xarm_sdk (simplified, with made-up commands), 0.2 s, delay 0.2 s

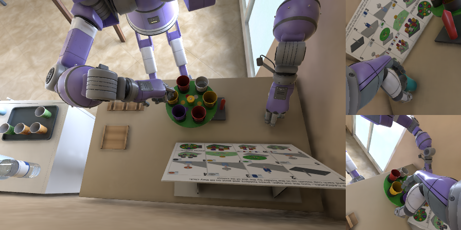R 479 -50 163, 0 0 -100, -17 99 0, 60, tips 15 9 124, 24 84 126, 6 84 125, -10 40 66. L 585 346 43, 14 22 -96, -84 54 0, 60, tips 15 -9 124, 24 -84 126, 7 -84 126, -10 -40 65. Camera 782 16 721, -39 -4 -92, 20 97 -13
right.set_servo_cartesian([478.9, -49.5, 162.8, 180.0, -0.2, -170.2])
right.set_gripper_position(528)
right.move_thumb(14.8, 9.4, 124.0)
right.move_index(23.6, 84.2, 125.6)
right.move_middle(6.5, 83.9, 125.1)
right.move_ring(-9.8, 40.2, 66.0)
left.set_servo_cartesian([584.5, 346.0, 43.4, 179.8, 15.3, -122.5])
left.set_gripper_position(529)
left.move_thumb(14.5, -9.4, 124.2)
left.move_index(23.8, -84.2, 125.6)
left.move_middle(6.7, -84.1, 125.5)
left.move_ring(-10.0, -40.2, 65.2)

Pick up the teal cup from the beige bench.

right.set_servo_cartesian([479.1, -49.6, 163.0, 180.0, -0.2, -170.2])
right.move_thumb(14.9, 10.1, 124.0)
right.move_index(23.6, 84.3, 125.6)
right.move_middle(6.4, 84.1, 125.1)
right.move_ring(-9.8, 40.2, 66.1)
left.set_servo_cartesian([568.6, 337.8, 106.3, 180.3, 15.4, -120.4])
left.set_gripper_position(531)
left.move_thumb(14.6, -9.3, 124.2)
left.move_index(23.8, -84.8, 125.6)
left.move_middle(6.6, -84.5, 125.5)
left.move_ring(-10.0, -40.2, 65.6)
